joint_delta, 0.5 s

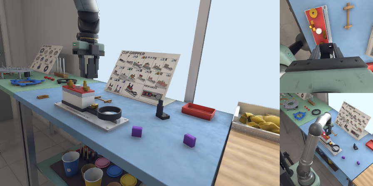R joints 1 24 37 99 -16 63 -43, 484 230 154, 0 0 -100, 99 -11 0, 44. Torso joints 475. Base. Camera 114 -286 246, 79 56 -25, 59 -80 8

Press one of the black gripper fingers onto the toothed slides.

R478513515510487485477490 B500500500
